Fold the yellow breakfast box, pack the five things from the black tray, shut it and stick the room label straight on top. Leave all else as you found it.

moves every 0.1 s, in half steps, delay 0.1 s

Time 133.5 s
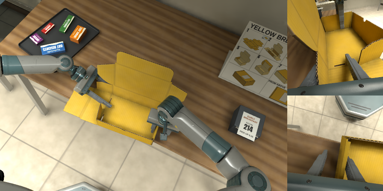C563 R538771337500600500406500533049e594699272 L488770374580549465459501409065e359710366

R503498499500500500497
R503498499500500500496
hold
R503498497
hold
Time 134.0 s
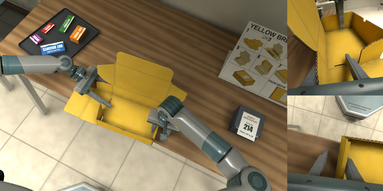C563 R538771337500600500406500533046e594699272 L488770374580549465459501409065e359710366

hold
hold
R503498497500500500497
R503498497500500500496
R503498499500500500509
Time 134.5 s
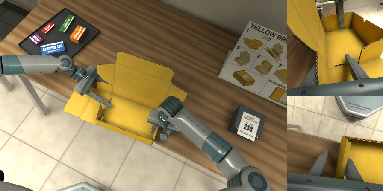C563 R538771337500600501406499533042e594700272 L488770374580549465459501409065e359710366

R503498497499500497497
hold
hold
R503498499500500500500
hold
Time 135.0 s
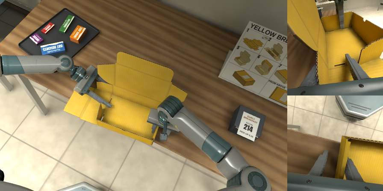C563 R538771337500600500406500533044e594699272 L488770374580549465459501409065e359710366

R503498499500500500509
R503498499500500500497
R503498499500500500497
R503498499500500500497
hold
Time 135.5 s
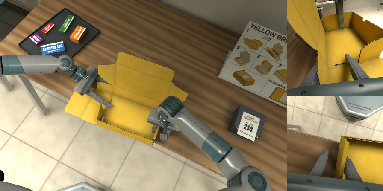C563 R538771337500600500406500533041e594699272 L488770374580549465459502409065e359710366

hold
R501498498500500500497
hold
hold
R503498497501500498497
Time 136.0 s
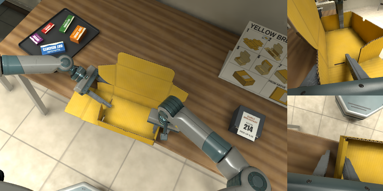C563 R538771337500600500406500533034e594700272 L488770374580549465459501409065e359710366

hold
R503498497
hold
hold
hold
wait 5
